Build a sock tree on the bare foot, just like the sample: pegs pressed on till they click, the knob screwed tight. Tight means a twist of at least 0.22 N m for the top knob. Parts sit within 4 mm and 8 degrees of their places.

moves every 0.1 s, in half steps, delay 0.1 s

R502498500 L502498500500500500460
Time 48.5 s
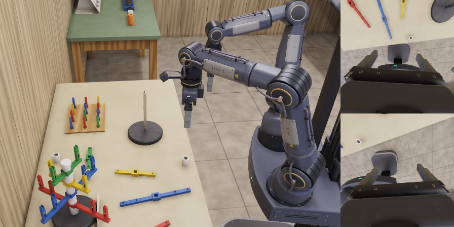C536 R547701583500600500509500600110e623624590 L521687504500600500509500600110e582625455

R494506512500502500500 L489498486500500502460
R484516530500504500500 L470500468501500504460
R474528555500510500500 L442500446502500508500
R463538578500516500500 L417498425501500512460
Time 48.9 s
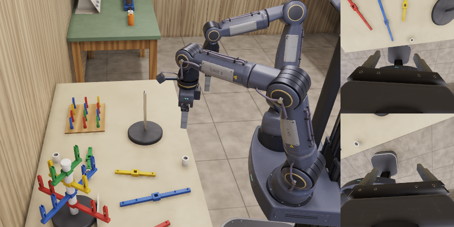C536 R545704587500600499511501599110e621624590 L516687499498600501509500600088e582625455

R464546593500520502500 L406498415501500514468
R473548597500524502500 L404498416502500516500
R492548598502526501500 L402498416501500520500
R511552600502528501500 L400500415501500522500
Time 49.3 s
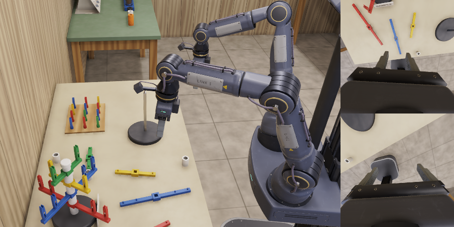C536 R538714608500600499527501596110e610626591 L495687481487599502509499600048e576628452

R533554597500526502500 L399498413501500522500
R552556593500526500500 L399496413501500522500
R559548579502522500500 L401498418502500524500
R558538564502518501500 L399502421502500526500
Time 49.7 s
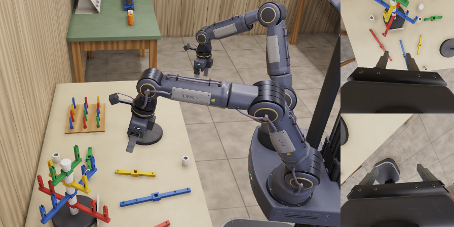C536 R546727629500600499546501589110e604628595 L472687462471596503509500600048e568634449

R550526548500512502500 L399516421502500526500
R534516531500506500500 L403534426502500524500
R520508516 L412558432504498524500
R509502504 L426580439504500526500
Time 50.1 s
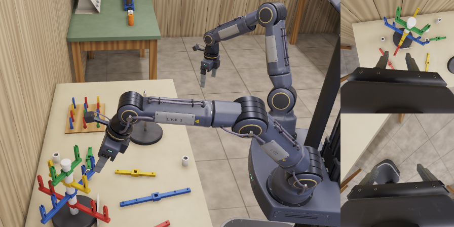C536 R555732639500600500553500585110e604629597 L450693445455589504509500600048e556643444

L438596447502500526500
R502498500 L448606455502500524500
L453610464503500522500
L453612466503500520500
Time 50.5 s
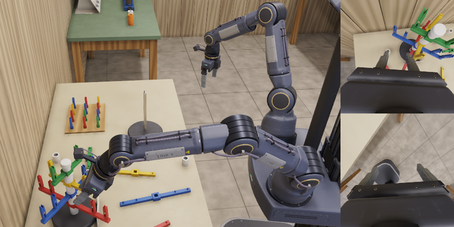C536 R555732639500600500552500585110e605629597 L436715433440580505509500600048e550653437

L457610467502500518500
L461608466502500516500
L468600470503500514500
L474582477502500510500
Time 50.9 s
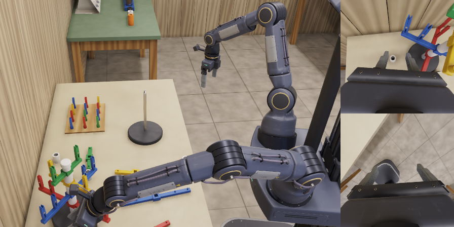C536 R555732639500600500552500585110e605629597 L427739425431572506509500600048e542669430

L485564487
L493546497
L500526500
L502510500
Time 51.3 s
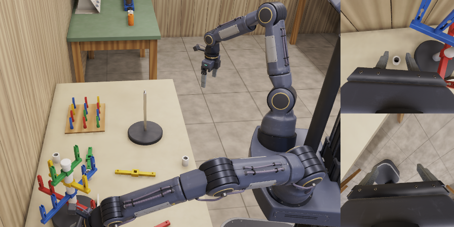C536 R555732639500600500552500585110e605629597 L424752422429570507509500600048e538682427

hold
L502498501
hold
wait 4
R504498499 L504496501
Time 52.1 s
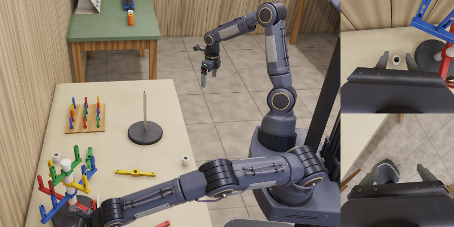C536 R555732639500600500552500585110e605629597 L424753422429570507509500600048e538683427

hold
hold
hold
L498524499
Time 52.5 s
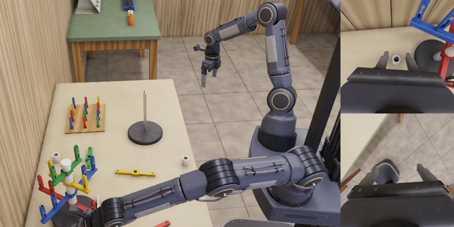C536 R555732639500600500552500585110e605629597 L424753423429570507509500600048e538682427

L495550497
L495554497
L496540499500500502460
L498522500500500502460
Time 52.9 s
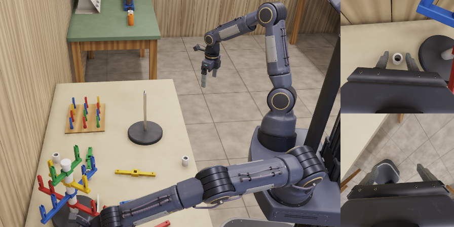C536 R555732639500600500552500585110e605629597 L422762422429570507509500600048e537690427

L502508500500500500460
hold
L502498500500500500467
L502498500
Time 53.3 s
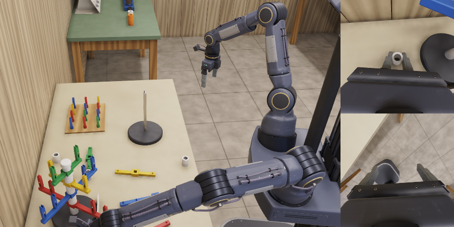C536 R555732639500600500552500585110e605629597 L422764422428570507509500600026e536693427

hold
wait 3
L502470501
L504438501
L504404501
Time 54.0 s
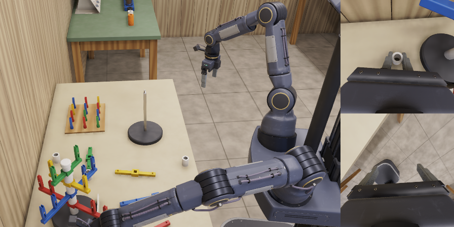C536 R555732639500600500552500585110e605629597 L422762422428569507509500600025e536691427

L502386501500502500500
L500370500500504500500
L502370500500504500500
L502364501500504500500
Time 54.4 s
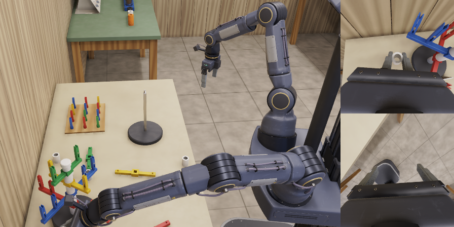C536 R555732639500600500552500585110e605629597 L422739422428569508510500599026e540677428

L506366509500504500500
L514374532500504500500
L523392556500506500500
L535420586500506500500
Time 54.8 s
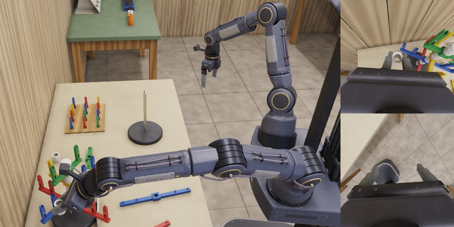C536 R555732639500600500552500585110e605629597 L424710425429569510513500599025e543666432

L543456607500506500500
L546480619
L546494619500504500500
L547498623500506500500
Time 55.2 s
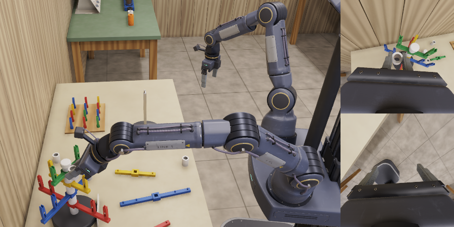C536 R555732639500600500552500585110e605629597 L432698447429569512517500599025e552650439

L547496621500506500500
L545496621500506500500
L545500621500506498500
L544500617500506498500
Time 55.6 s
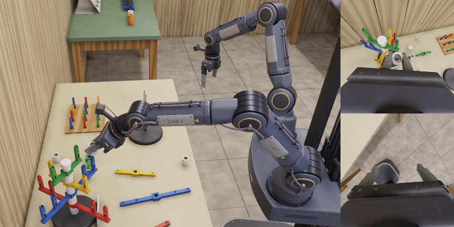C536 R555732639500600500552500585110e605629597 L443698478429569516522500598025e559639453

L545498621500506500500
L545498623500506500500
L546498625500506500500
L546496625500506500500
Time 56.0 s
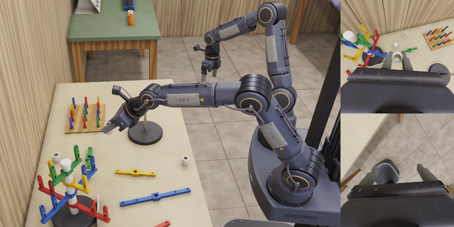C536 R555732639500600500552500585110e605629597 L452698506431570519526500597025e563636468

L544496619500506500500
L545496621502506500500
L545498621
L544500619500504502500
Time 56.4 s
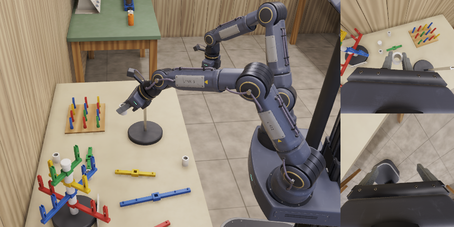C536 R555732639500600500552500585110e605629597 L460698530432570521530500595025e566636479

L544500619500506502500
L545500623
L543500623500504500500
L540502610
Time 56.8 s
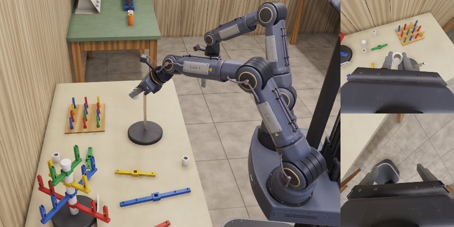C536 R555732639500600500552500585110e605629597 L470698557432569523532500595025e570640495

L535506588
L523514554
L514520524
L505514505
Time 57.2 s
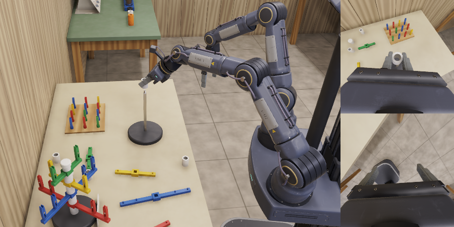C536 R555733639500600500552500585110e605629597 L477700577432569524533500594025e571647508

hold
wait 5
L501498496
hold
hold
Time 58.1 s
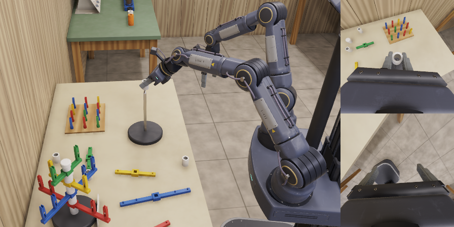C536 R555732639500600500552500585110e605629597 L477702578432569524534500594025e571648509

hold
L501512498
L500524498
L498526499
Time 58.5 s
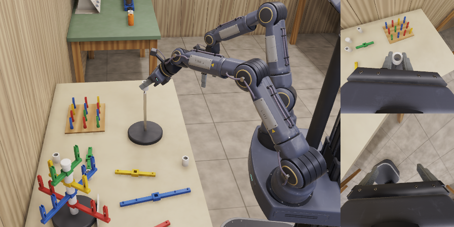C536 R555732639500600500552500585110e605629597 L477705578432569524534500594025e571648509

L500518498
L503514497
L503510497
L503504497
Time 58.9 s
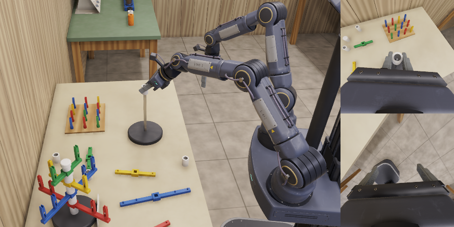C536 R555732639500600500552500585110e605629597 L477709578432569524534500594025e571649510

hold
hold
L502522500
L502548500
